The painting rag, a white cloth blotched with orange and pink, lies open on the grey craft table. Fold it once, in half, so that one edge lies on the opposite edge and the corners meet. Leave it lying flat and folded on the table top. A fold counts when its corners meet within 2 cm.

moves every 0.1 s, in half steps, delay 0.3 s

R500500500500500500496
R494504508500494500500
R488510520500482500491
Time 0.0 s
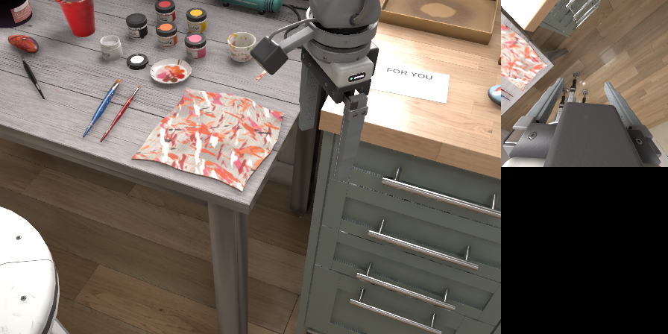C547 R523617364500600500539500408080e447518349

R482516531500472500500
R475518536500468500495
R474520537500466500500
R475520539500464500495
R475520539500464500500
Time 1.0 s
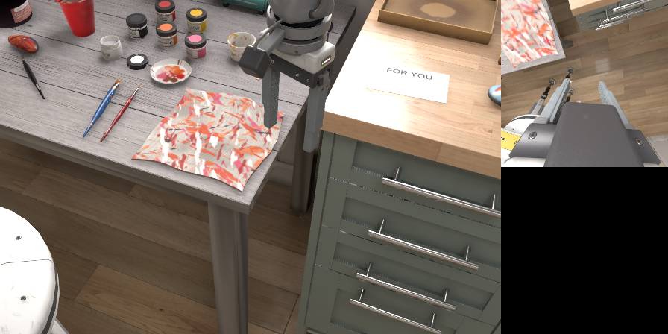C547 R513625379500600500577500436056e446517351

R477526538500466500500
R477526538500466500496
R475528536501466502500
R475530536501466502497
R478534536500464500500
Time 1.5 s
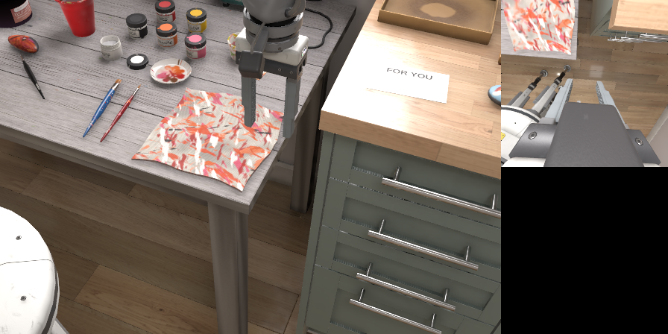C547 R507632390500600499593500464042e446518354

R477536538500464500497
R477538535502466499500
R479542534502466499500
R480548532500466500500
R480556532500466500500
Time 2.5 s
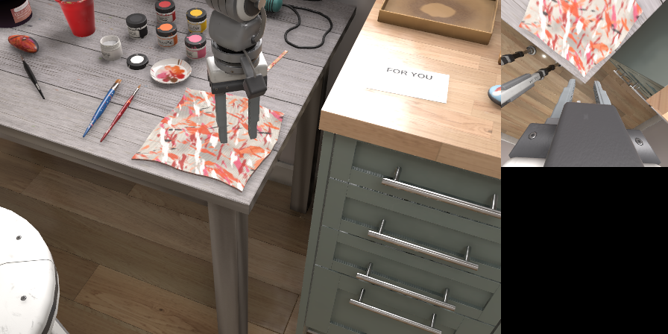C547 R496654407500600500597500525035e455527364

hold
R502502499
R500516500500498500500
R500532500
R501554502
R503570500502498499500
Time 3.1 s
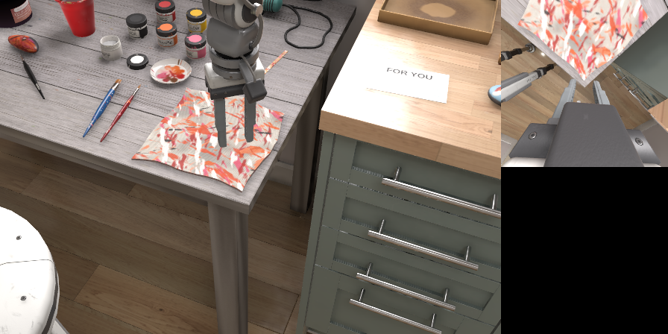C547 R495656408500600500596500529033e456529365

R502572499
R499566498500498500500
R500552500
R500534500
R500516500
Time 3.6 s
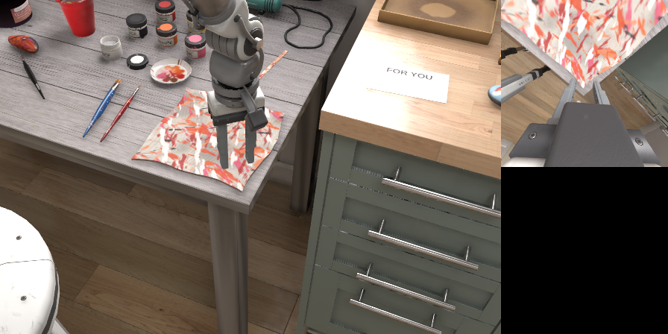C547 R495670408500600500595500530033e462538370

hold
hold
R500506500
R500510500
hold
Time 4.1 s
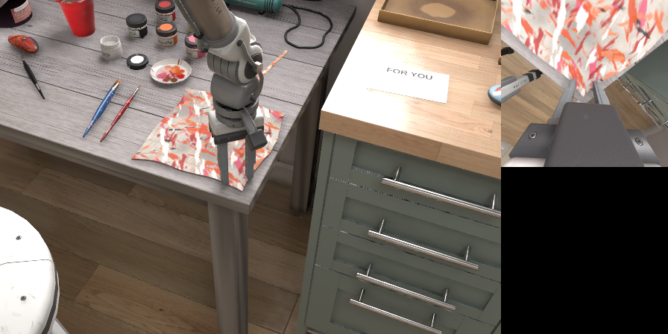C547 R495678408500600500595500531033e465543373

R500508500
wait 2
R500506500500500500490
R500504500500500500490
R500504500500500500492
hold
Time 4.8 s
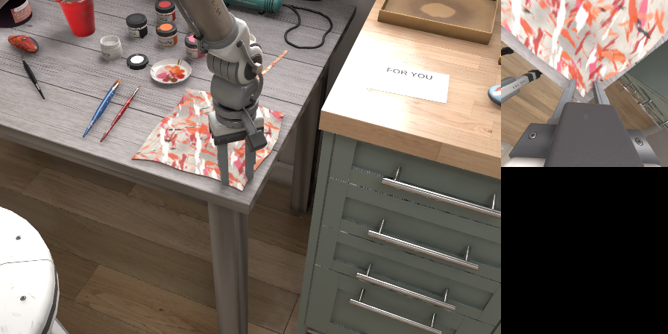C547 R495679408500600500595500531033e465543373

hold
R499504498500500500492
hold
hold
hold
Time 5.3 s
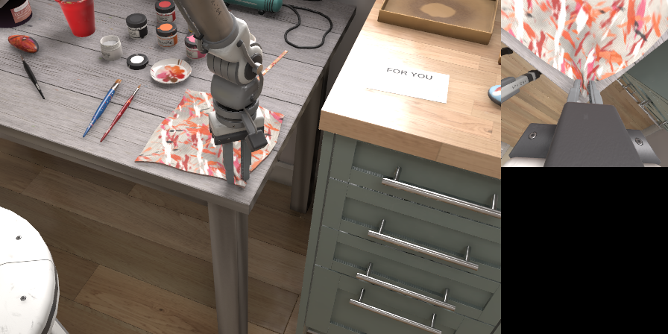C547 R495679408500600500595500531009e465543373

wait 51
R497502500498502501500
R496488501497510500500
R491470502497518497495
R486452502496526493500
R478446502494532490500
R474450506494532487500
R468454509493532485500
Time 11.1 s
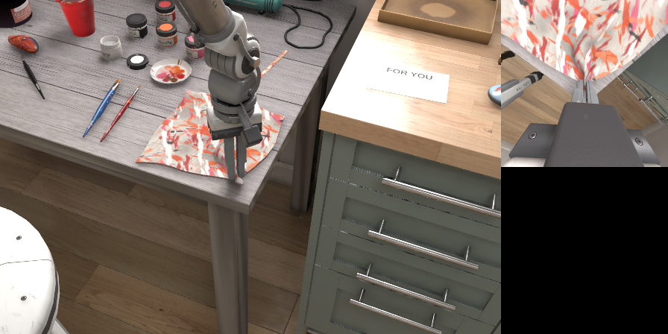C547 R495677408501600499596499526005e463541374

R462462508493532482500
R457472508493532482500
R452480509493532482500
R452488509493530482500
R458492509496526483500
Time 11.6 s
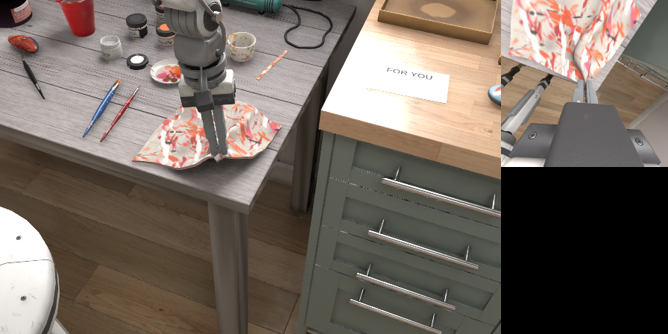C547 R488664410511599493599489499004e444530381

R464496507497522484500
R478498505498514491500
R493500501
hold
hold
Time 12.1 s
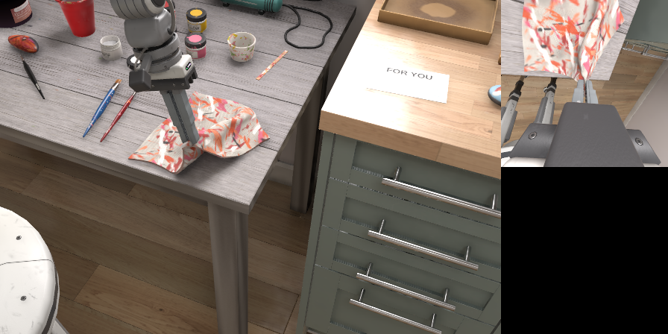C547 R476660412524596484593473474004e425527392

R487504503499512496500
R475508505499524490500
R467512507498532486500
R465514505497532487500
R464516507498532486500
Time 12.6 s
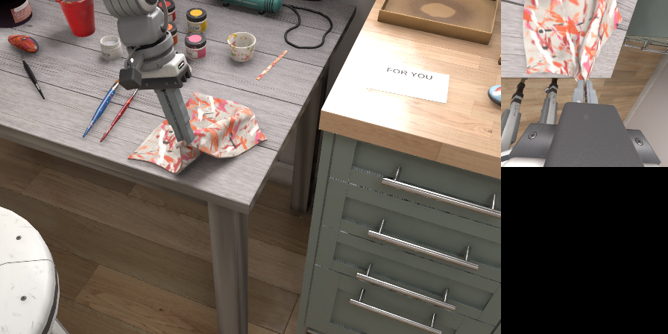C547 R474660412525595481590470468004e423528394

R465518505500532484500
R465524505499530483500
R467530507497528481500
R468536506498528478500
R474538503499526477500
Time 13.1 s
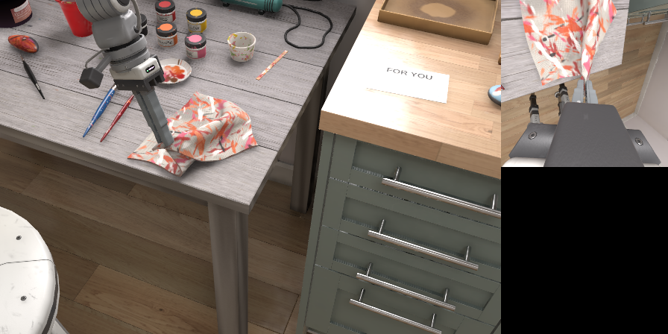C547 R464664414531591472572459445004e409534403

R481538503499524477500
R487532503500520482500
R494518502501512489500
hold
R500500500
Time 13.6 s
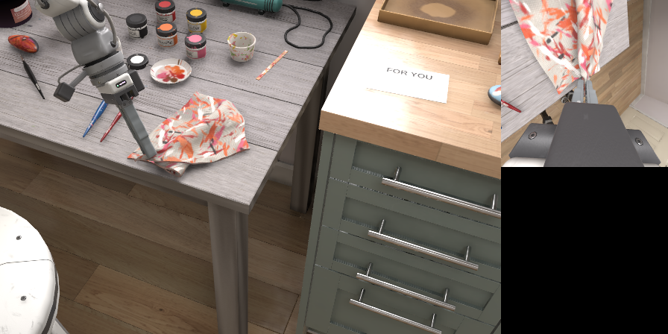C547 R457673415539584462548446431004e394548413

hold
R500500500500500500514
R502496496
R504492492498500501516
R504488492
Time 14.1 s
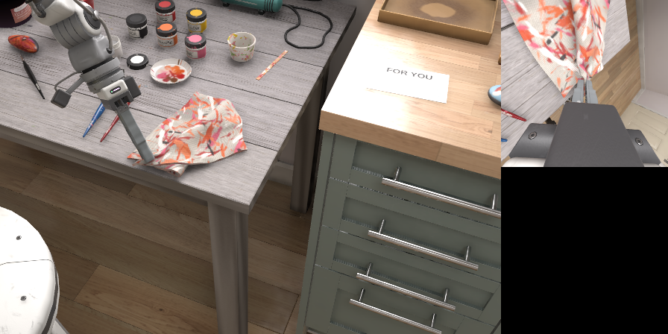C547 R456675416542582460542444428007e391551415

R502484493500500500500
R494476502
R489466515501500502504
R499456527504494507500
R519454531509488514500
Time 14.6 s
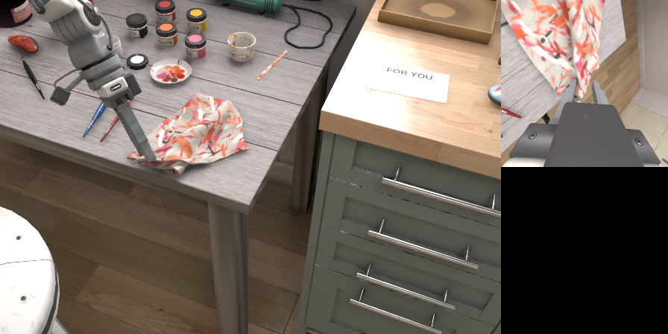C547 R457672414541582460542444428030e392549414

R542466528512484521500
R558482522515482524500
R568490519516480526500
R568490516517480527503
R567490517517480527500
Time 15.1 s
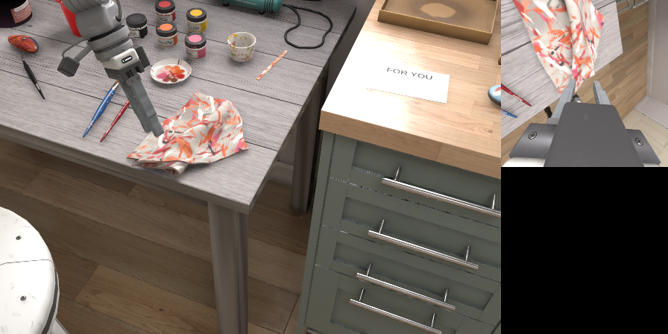C547 R461663421534589470554455429034e399538407

R567490517516480526500
R568490519516480526500
R567490517516480526500
R565490516516480526500
R563490515516480526503
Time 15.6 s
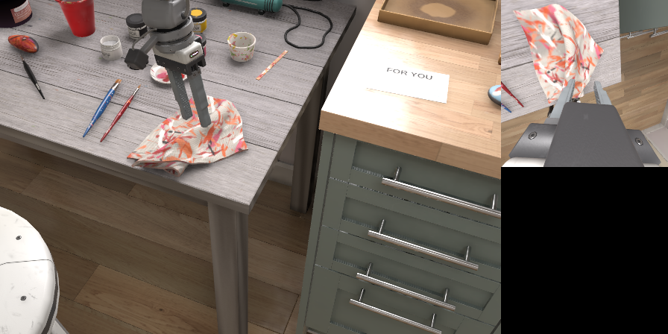C547 R479660425515598488575481436037e428532396

R553490513515484521500
R536492509512490514500
R519496505506494508500
R510500502
R503500500
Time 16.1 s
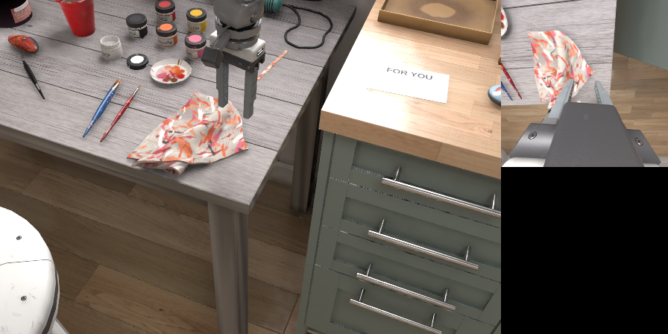C547 R495657429495600503586506449040e452537383

R498500501500500500500
R500500500
hold
R500502500
R499516498500498500500
R499532496500496500500
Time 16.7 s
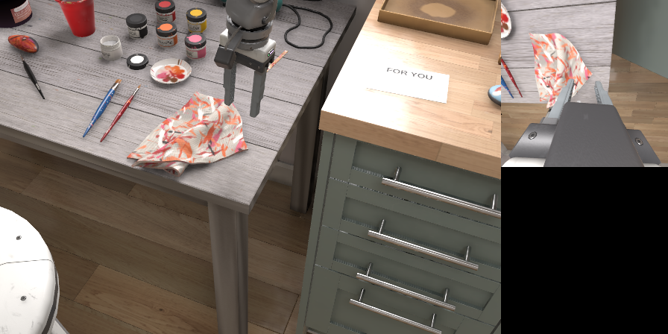C547 R497657430492600504586509450040e455538381

R499554493500494500500e513526515
R498568491500492500500
R498570491500494500500
R499562493500496500500
R500548497
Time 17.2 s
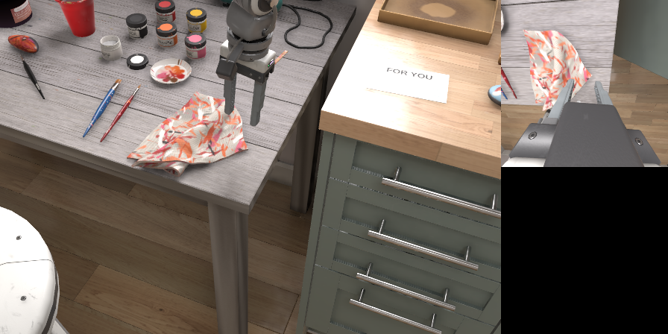C547 R497663429492600504588509453040e457542383

R500534500500498500490
R498518501
R494506502500500500484
R493502504
R494502502500500500490
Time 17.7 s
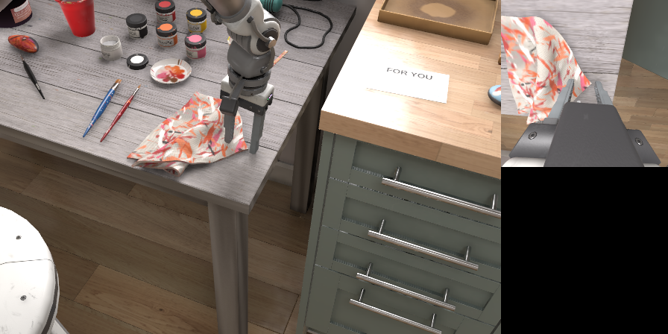C547 R497678428492600504589509456036e462550386

R494502502
R494502502500500500495
R493502504500500500495
R494502502
hold
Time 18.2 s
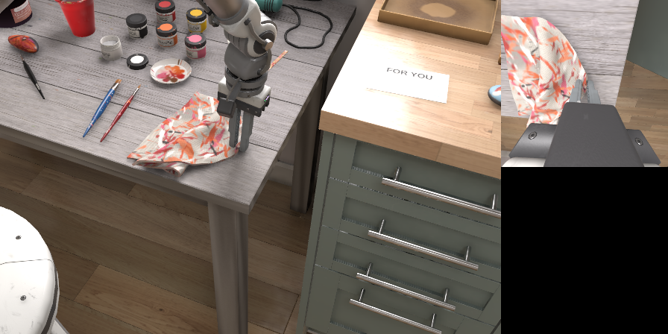C547 R495679428492600504589509456010e461551387

R498500501499502498500
R497488503498506494500
R495472507494510490500
R493454514490514485500
R488444520487520482500
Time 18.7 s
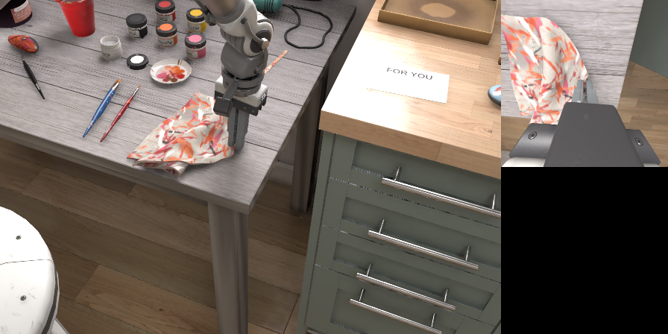C547 R494679429492600504589509456004e460550387

R480442532487524482500
R475446545489526483500
R473462552488524486500
R471474553491522486500
R473488543493518488500
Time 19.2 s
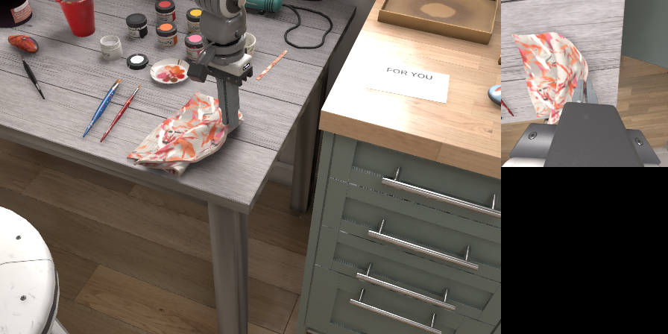C547 R492669432504600497583495445004e445542395

R482492531495512491500
R492498515496506495500
R498500504
hold
hold
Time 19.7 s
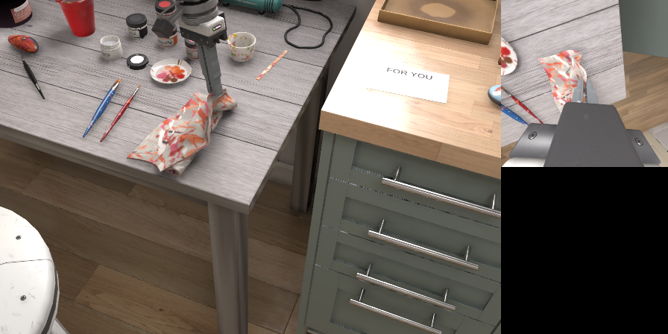C547 R484660445515598486568480430004e431544405

hold
R493506514499506496500
R483512530496512493500
R473522546494520487500
R471532550493524482500
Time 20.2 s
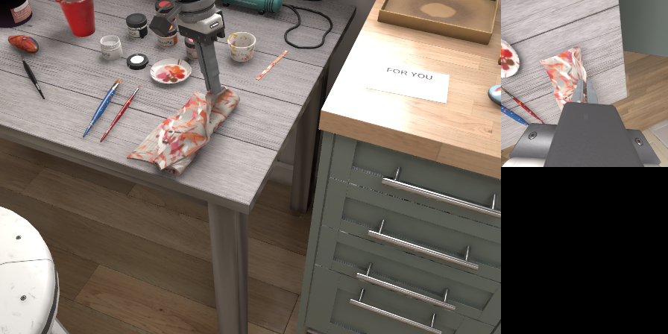C547 R484660446515598485568479430004e430544405

R470546548493526480500
R478552539493526480500
R486548527495522481500
R492538515496514485500
R497520505499508493500
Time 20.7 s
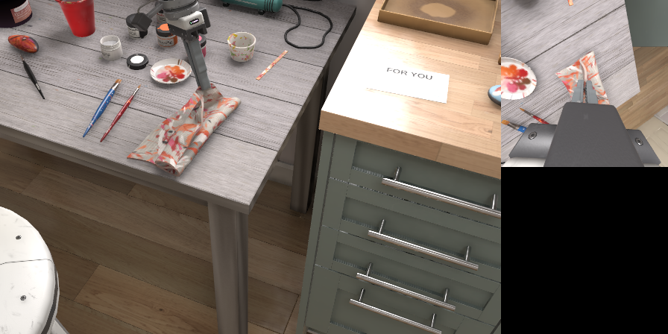C547 R478667457524594477551467420004e421557416

hold
R502500499500500500500
hold
hold
R502498496500500500514
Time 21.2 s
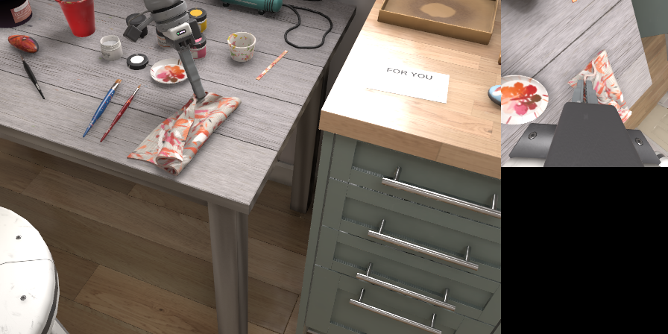C547 R476675461530591471537460416004e417569421

R504494492500500500526
R504490489
R502486490500500500507
R497478500
R491470508501500502500
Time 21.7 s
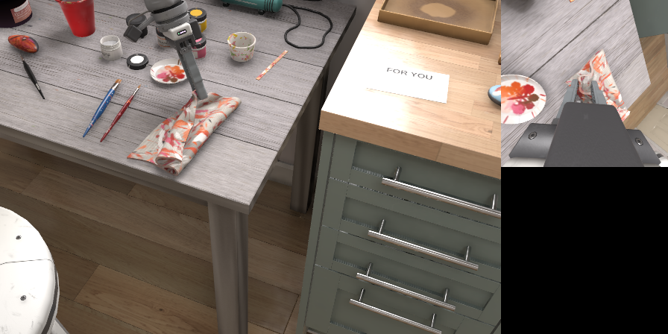C547 R476675459530591471537460416030e417568421

R489466512508500509500
R492468512516500516500
R498476510520500520500
R496486508521500522500
R500492506522500523500
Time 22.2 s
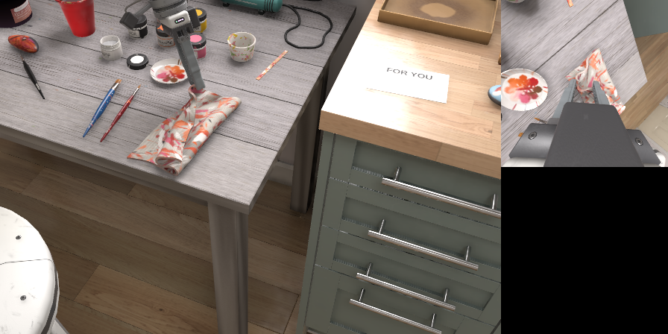C547 R475668460527593474539465415032e417562419

R501494504522500523500
R503494503520500520500
R500494503517500517500
R500496503510500512500
R501498502505500506500
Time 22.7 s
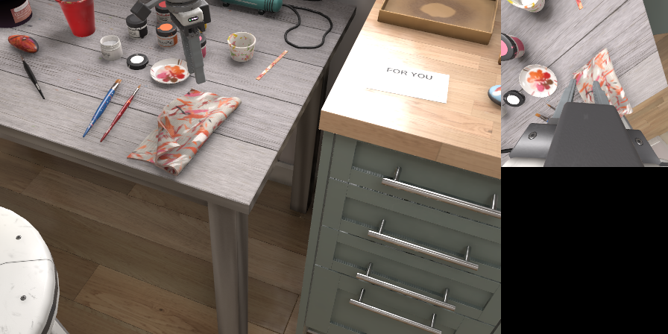C547 R475664462507600493543491410032e428552411

hold
hold
R493512501500500500490
R488524502500500500478
R485534504
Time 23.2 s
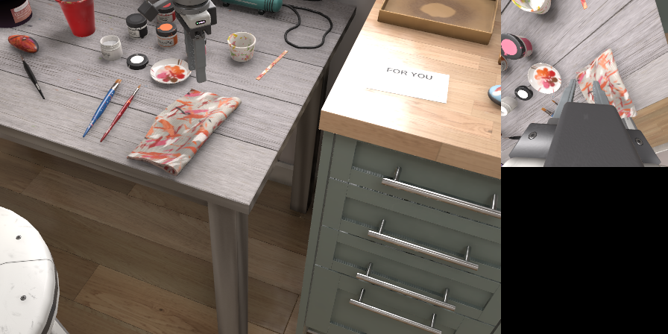C547 R475664462500600500544500410032e434549407

R485538504
R490542506
R494540508
R495536509
R496526508500500500503
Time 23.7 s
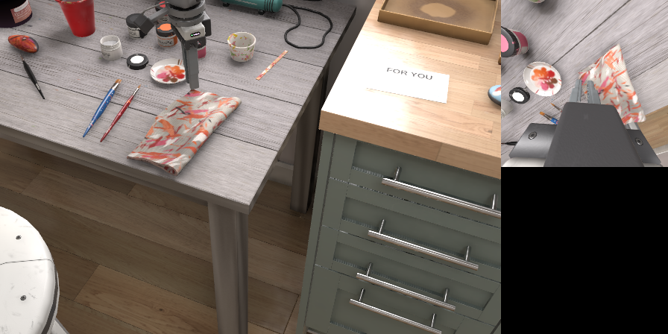C547 R471671463500600500544500410010e433553409

R498516504
R500506500500500500497
hold
R500502500
hold
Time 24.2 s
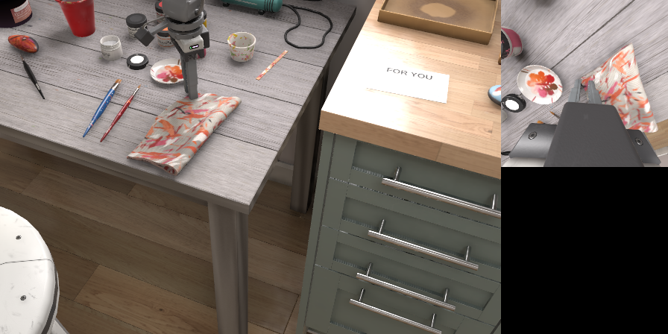C547 R470678465500600500544500410013e434559412

hold
R500486500
R500464497500500500510
R497440487500494500500
R491424474500488500529
R484418453500478500500
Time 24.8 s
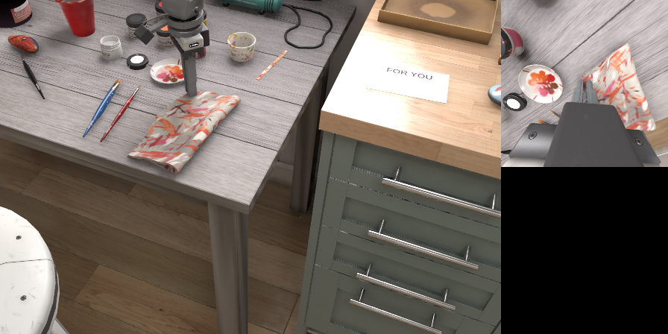C547 R470676465500600500544500410005e434558412

R479420437500470500527e481414446
R477422428500464500500e479414437
R477424428498464501524
R479430431498468501500
R480438439498470501510
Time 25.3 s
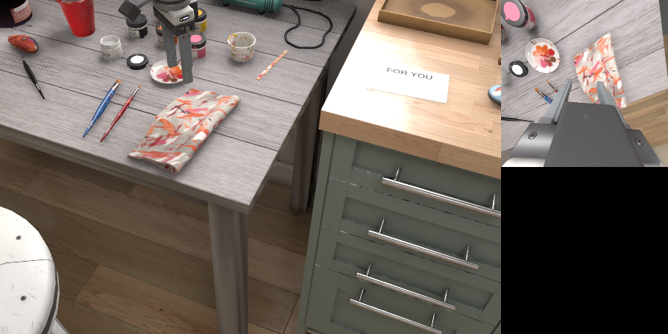C547 R467656454501600501560500420055e430539402

R484454453498478501500
R488470471498486501500
R494486487498492501500
R499494493
hold
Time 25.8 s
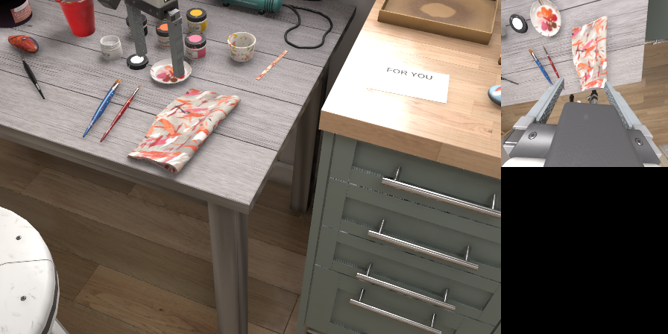C547 R462640438500600501578500438080e425522385

hold
hold
hold
hold
hold
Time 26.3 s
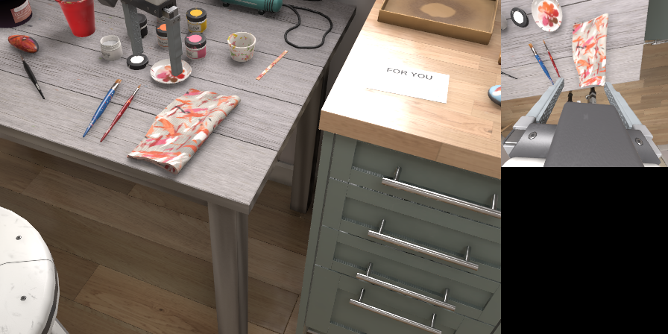C547 R461639437500600500580500440080e425520383

hold
hold
hold
hold
hold
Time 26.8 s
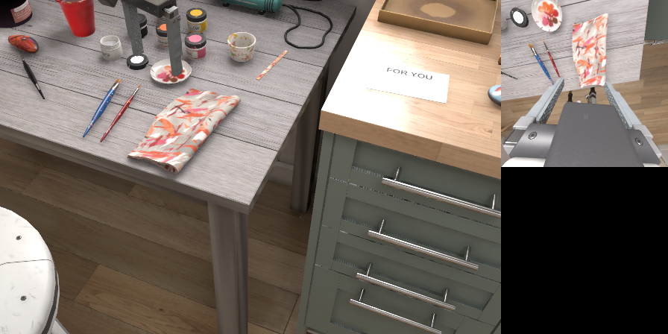C547 R461639437500600500580500440080e425520383

done
